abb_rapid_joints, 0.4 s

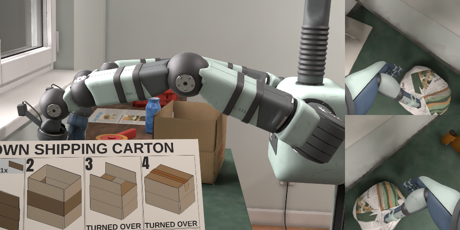R joints 110 -11 27 33 32 -61 76, 673 -9 866, 11 73 -67, 13 -68 -72, 78, tips 13 -6 105, 17 84 105, 3 85 105, -11 85 102. L joints 118 5 17 51 14 -57 79, 673 144 862, 12 -73 -67, -12 -68 72, 78, tips 12 6 105, 18 -85 106, 3 -85 105, -11 -85 103. Torso joints 586. Base. Camera 314 1266 1274, 6 -97 -22, -100 -7 4
T_ROB_R: MoveAbsJ [110.4,-10.8,27.0,33.0,32.1,-61.4,75.7], vmax, fine, tool0;
T_ROB_R: g_MoveTo 78.0;
T_ROB_R: Set_thumb [12.6,-6.1,104.6];
T_ROB_R: Set_index [17.4,84.4,105.4];
T_ROB_R: Set_middle [3.4,84.8,105.1];
T_ROB_R: Set_ring [-10.6,85.4,102.2];
T_ROB_L: MoveAbsJ [118.1,5.1,16.8,51.0,13.9,-57.1,78.8], vmax, fine, tool0;
T_ROB_L: g_MoveTo 78.1;
T_ROB_L: Set_thumb [12.3,6.0,104.6];
T_ROB_L: Set_index [17.8,-84.7,105.5];
T_ROB_L: Set_middle [3.1,-84.7,105.1];
T_ROB_L: Set_ring [-10.5,-85.3,102.6];
Set_torso [586.3];
Set_base [0.0,0.0,0.0];

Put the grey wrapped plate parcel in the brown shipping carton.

T_ROB_R: MoveAbsJ [108.1,-10.9,27.4,33.1,31.7,-58.8,75.8], vmax, fine, tool0;
T_ROB_R: Set_thumb [13.0,-5.8,104.6];
T_ROB_R: Set_index [17.3,84.3,105.5];
T_ROB_R: Set_middle [3.5,85.0,105.1];
T_ROB_R: Set_ring [-10.6,85.6,102.1];
T_ROB_L: MoveAbsJ [116.3,5.3,17.2,51.7,13.7,-54.5,78.8], vmax, fine, tool0;
T_ROB_L: g_MoveTo 77.9;
T_ROB_L: Set_thumb [12.3,6.2,104.9];
T_ROB_L: Set_index [17.7,-85.0,105.4];
T_ROB_L: Set_middle [3.1,-84.9,105.0];
T_ROB_L: Set_ring [-10.5,-85.5,102.5];
Set_base [0.0,0.1,0.0];
